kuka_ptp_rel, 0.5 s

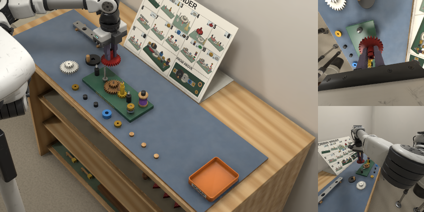R joints -64 96 78 114 79 98 42, 677 50 133, 0 0 -100, 100 -6 0, 17. Torso joints 593. Base. Camera -184 -929 1235, 53 45 -72, 69 -72 5

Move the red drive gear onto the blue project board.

PTP_REL {A1 7.05, A2 -0.54, A3 3.38, A4 -12.20, A5 3.15, A6 -1.16, A7 5.68}
GRIP(13.6)
